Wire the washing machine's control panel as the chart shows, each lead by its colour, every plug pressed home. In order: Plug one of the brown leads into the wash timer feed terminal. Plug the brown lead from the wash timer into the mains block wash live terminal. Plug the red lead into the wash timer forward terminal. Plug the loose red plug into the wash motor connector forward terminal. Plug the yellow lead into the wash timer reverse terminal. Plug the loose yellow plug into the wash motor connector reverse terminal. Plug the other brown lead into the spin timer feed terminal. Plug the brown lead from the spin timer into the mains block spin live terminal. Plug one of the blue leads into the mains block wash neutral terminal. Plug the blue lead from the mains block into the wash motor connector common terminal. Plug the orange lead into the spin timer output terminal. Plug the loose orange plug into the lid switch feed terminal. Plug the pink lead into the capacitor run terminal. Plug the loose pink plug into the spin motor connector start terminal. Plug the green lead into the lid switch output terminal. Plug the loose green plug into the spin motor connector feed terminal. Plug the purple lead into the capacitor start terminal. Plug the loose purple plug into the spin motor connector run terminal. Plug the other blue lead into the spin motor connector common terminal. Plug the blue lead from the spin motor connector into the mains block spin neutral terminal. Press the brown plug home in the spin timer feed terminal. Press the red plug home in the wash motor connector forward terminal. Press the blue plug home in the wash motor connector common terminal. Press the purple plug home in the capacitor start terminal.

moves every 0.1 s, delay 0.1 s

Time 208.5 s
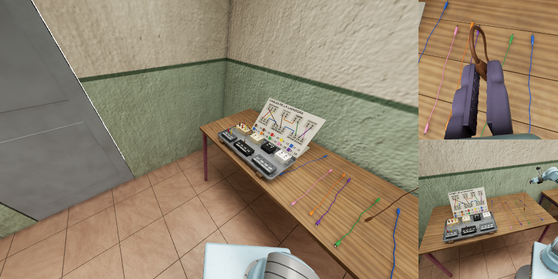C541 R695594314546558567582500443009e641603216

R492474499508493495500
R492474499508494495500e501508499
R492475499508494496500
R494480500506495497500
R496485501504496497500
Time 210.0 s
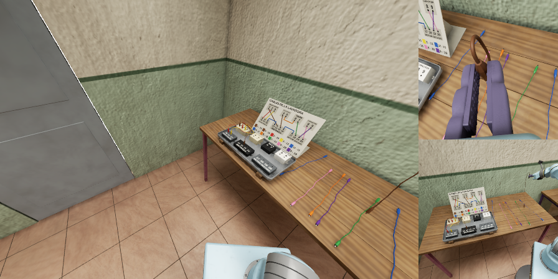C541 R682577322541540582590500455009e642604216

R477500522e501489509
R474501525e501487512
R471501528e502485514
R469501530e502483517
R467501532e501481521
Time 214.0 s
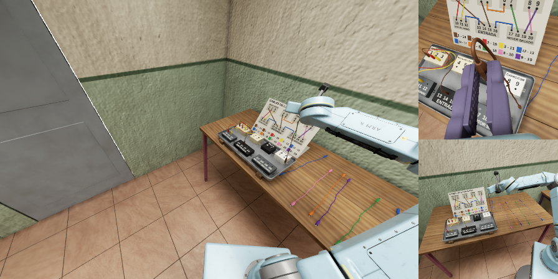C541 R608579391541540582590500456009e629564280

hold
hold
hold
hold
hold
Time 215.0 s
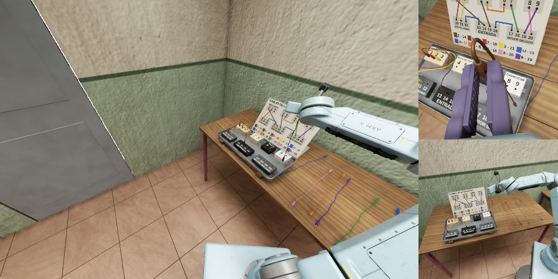C541 R608579391541540582590500456009e629564280

hold
hold
hold
hold
hold
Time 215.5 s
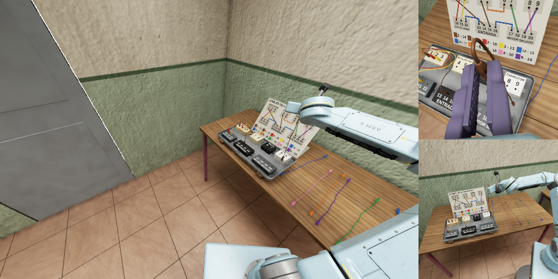C541 R608579391541540582590500456009e629564280

hold
hold
hold
hold
hold
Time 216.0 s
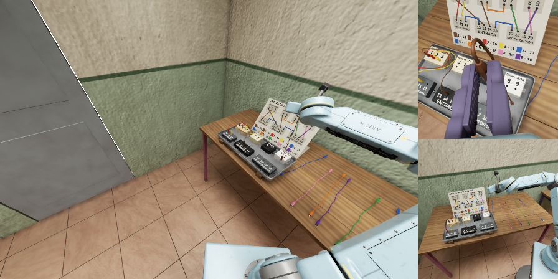C541 R608579391541540582590500456009e629564280

hold
hold
hold
hold
hold
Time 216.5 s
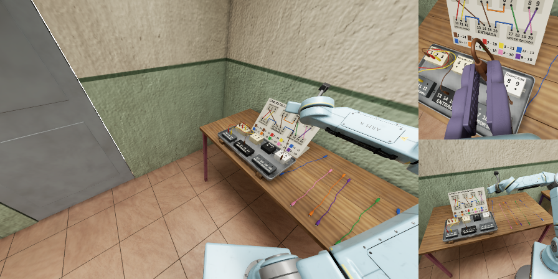C541 R608579391541540582590500456009e629564280

hold
hold
hold
hold
hold
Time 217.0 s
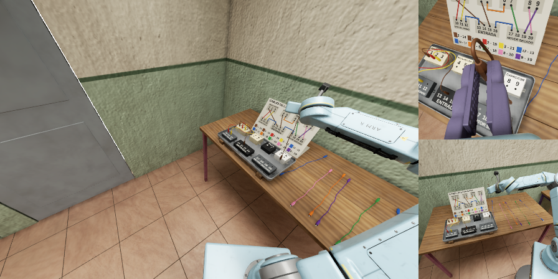C541 R608579391541540582590500456009e629564280

hold
hold
hold
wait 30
R501503500
R503506499499500500500e505506500
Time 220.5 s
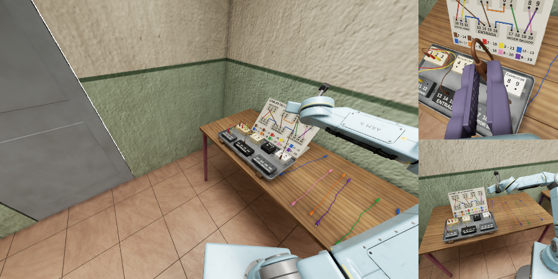C541 R608579391541540582590500456009e629564280

R505510498
R506512497
R507513497
R508513498
R508514499499500501500
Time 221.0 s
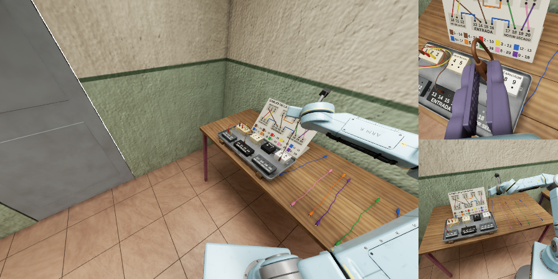C541 R611584390541541582590500456009e632567279

R507513499e507511499
R503513500e506510502
R500513502e504508505
R497513505
R496515507
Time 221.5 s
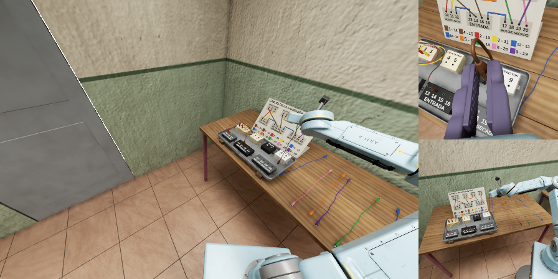C541 R613591390540542581590500456009e635572279

R493515512
R492515515
R491516516e499510521
R491517516e499512521
R489515519e496510524
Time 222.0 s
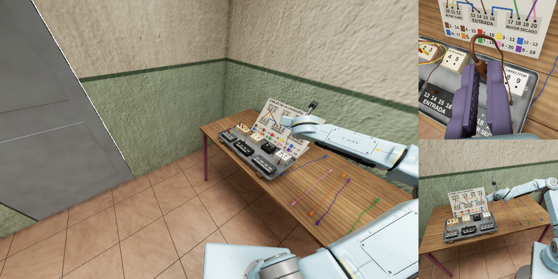C541 R609600397540542581590500456009e635576288

R486513524e492508529
R484511529e489508533
R482510532e486509535
R481510533e485510535
R482510532e484511533
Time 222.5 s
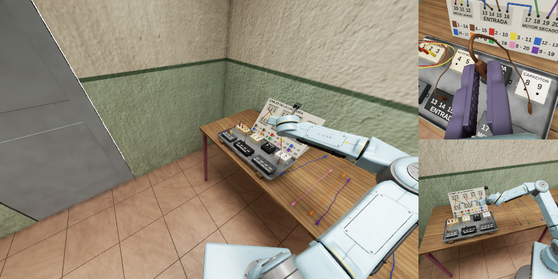C541 R602607411540542581589500455009e630581304

R483514532e484514532
R484518531e485518531
R486520530e485519530
R487521530e485520528
R487521530e484521527
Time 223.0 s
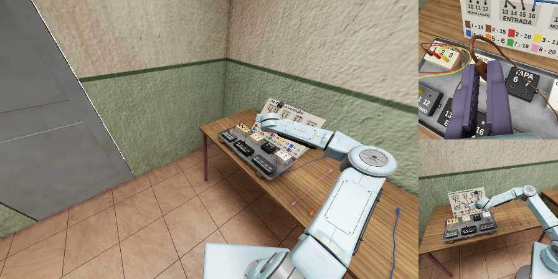C541 R593615428540542581589500455009e621589322

R487522529e483521525
R491524529500499500500e485523522
R497525529500498500500
R500527529500498500500
R499528528500498500500
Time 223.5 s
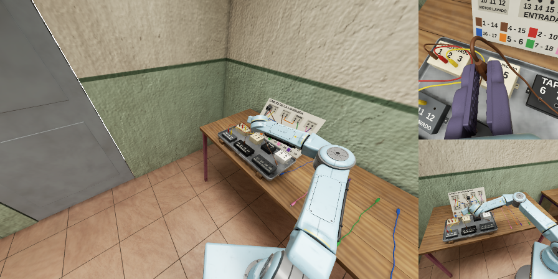C541 R588628445539543581590500456009e612601335

R499530524500498500500
R500530518501498500500
R501531511e495525508
R501531506e498524505
R502528503e499519503
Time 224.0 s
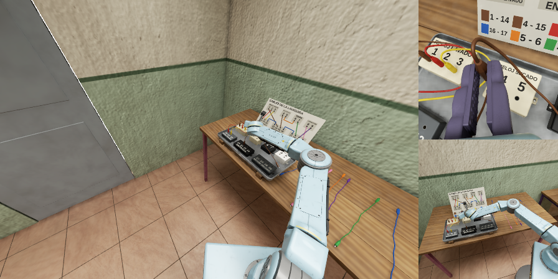C541 R587644456537542583591500459009e606613342

R501523502e499515502
R501519501
R501515501
R500514500
R500512500
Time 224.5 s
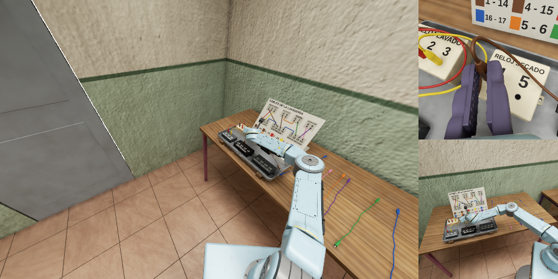C541 R588657457537542583591500459009e606622343

R500510500
R500508499
hold
R501501500
hold
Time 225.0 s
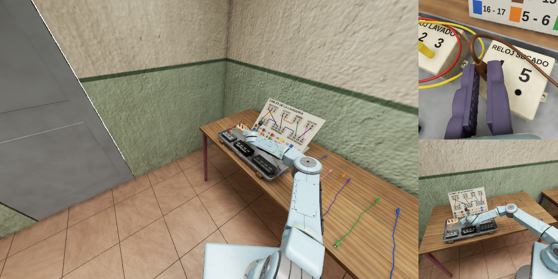C541 R588662457537542583591500459009e606625343

hold
hold
hold
hold
hold
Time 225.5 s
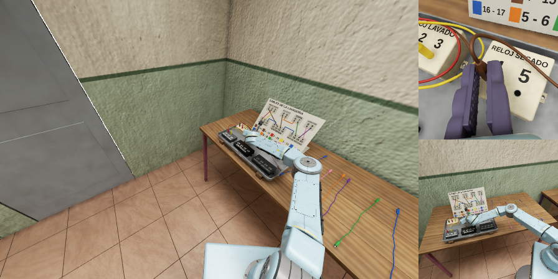C541 R588662457537542583591500459009e606625344

hold
hold
hold
hold
hold
